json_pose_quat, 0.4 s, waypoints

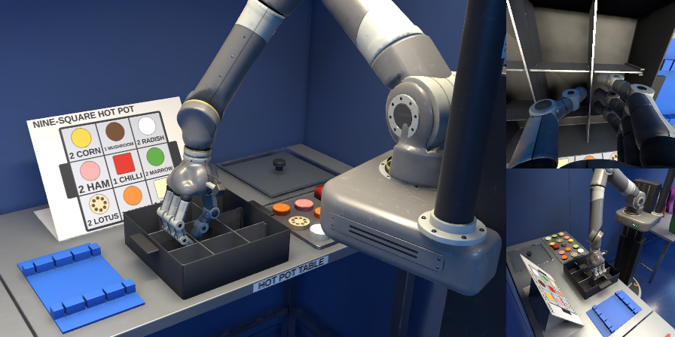R 560 73 68, 2 12 -99, 20 97 13, 12, tips 0 -19 176, 30 17 178, 0 16 178, -30 17 178. Base. Camera -329 878 725, 61 -70 -38, -75 -67 3
{"arm": {"position": [0.560, 0.073, 0.068], "rotation": [0.005, 0.103, 0.993, 0.063], "gripper": 0.012, "thumb": [0.000, -0.019, 0.176], "index": [0.030, 0.017, 0.178], "middle": [0.000, 0.016, 0.178], "ring": [-0.030, 0.017, 0.178]}, "base": [0.000, 0.000, 0.000]}

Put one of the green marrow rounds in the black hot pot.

{"arm": {"position": [0.561, 0.072, 0.079], "gripper": 0.013, "thumb": [0.000, -0.020, 0.176], "index": [0.030, 0.018, 0.178], "middle": [0.000, 0.017, 0.178]}}
